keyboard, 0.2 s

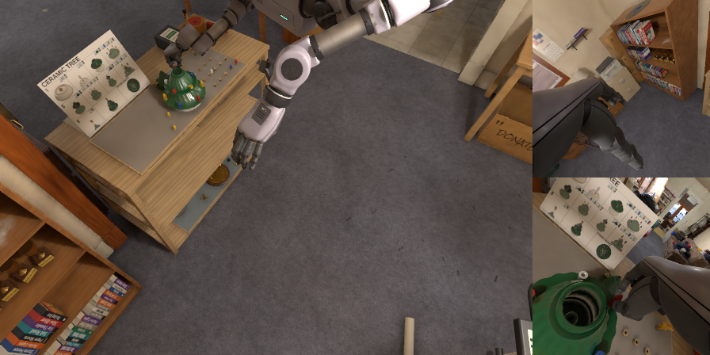R -453 1146 1284, -2 100 -1, -91 -1 42, 0, tips 14 37 124, 21 58 125, 5 45 63, -12 43 56, -28 40 51. L -46 706 512, 0 100 0, 75 0 66, 96, tips 15 12 123, 26 -105 124, 5 -106 125, -16 -106 122, -40 -102 103. Base. Camera 2172, -2 86 51, 100 2 0

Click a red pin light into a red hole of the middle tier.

R> f1 s1
